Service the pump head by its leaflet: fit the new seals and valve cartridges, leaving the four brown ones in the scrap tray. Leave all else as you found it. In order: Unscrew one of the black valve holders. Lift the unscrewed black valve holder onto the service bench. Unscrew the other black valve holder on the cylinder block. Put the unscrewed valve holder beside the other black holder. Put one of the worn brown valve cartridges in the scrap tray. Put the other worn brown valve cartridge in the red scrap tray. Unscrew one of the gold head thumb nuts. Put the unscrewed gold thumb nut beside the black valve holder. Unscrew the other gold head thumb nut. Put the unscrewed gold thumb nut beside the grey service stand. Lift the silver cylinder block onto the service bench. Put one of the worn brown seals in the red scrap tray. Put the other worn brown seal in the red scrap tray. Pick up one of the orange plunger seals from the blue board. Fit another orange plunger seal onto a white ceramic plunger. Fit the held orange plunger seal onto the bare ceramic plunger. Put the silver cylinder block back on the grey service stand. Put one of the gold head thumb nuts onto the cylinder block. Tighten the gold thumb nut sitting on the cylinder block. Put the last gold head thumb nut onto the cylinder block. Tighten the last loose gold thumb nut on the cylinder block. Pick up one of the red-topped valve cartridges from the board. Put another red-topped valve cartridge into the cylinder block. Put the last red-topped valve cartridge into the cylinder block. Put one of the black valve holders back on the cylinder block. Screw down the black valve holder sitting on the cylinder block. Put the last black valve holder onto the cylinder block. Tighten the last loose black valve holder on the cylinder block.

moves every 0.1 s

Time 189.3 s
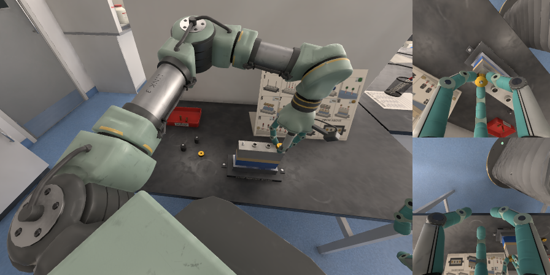C546 R586576259500600500420500560041t500471646i524514646m476514646e635545218 L560592328500600500462500407022t500519647i516492647m484490647e492526345 E537546

L498500500500438500500t500495497i492503495m509507495
L498499500500429500500t500496498i494502497m507505497
L498499499500426499500t500496498i493502497m507505496
L498499499500424499500t500495498i492502497m508506496
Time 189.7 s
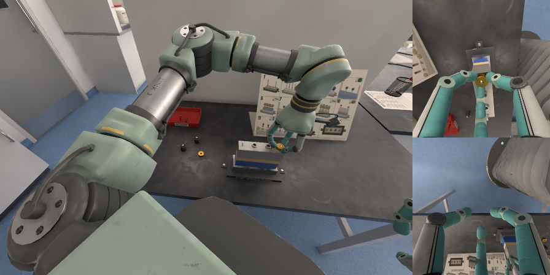C546 R586576259500600500420500560041t500471646i524514646m476514646e635545218 L560592328500600500537500407020t500518646i516493646m486490646e492529346 E537546

L498499499500424500500t500494498i490503496m509507495
L499499499500424500500t500493497i489503495m510508495
L499499499500424500500i489504495
L499498499501423500500
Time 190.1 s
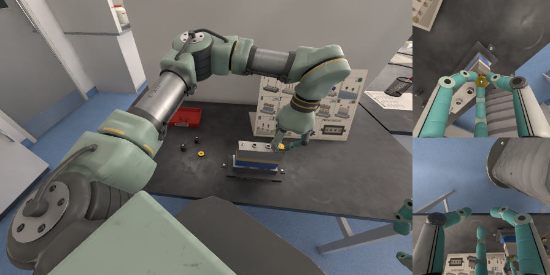C546 R586576259500600500420500560041t500471646i524514646m476514646e635545218 L560592328500600500590500456019t500518645i516493646m486490646e492532347 E537546

L499498499500423500500e502516503
L499498499500423500500
L499498499500424500500
L499498499500424500500
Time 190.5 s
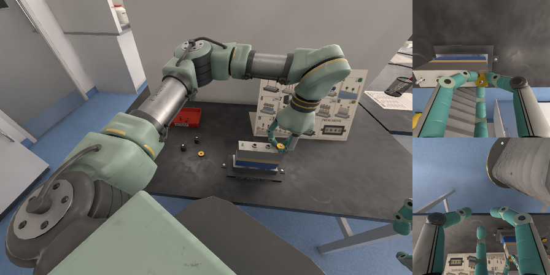C546 R586576259500600500420500560041t500471646i524514646m476514646e635545218 L560592328500600500592500539019t500518646i516493646m486490646e492536348 E537546

L499499499500424500500
L499499499500424500500
L499499499500423500500i488503495m510509494
L500499500500423500500e506518500
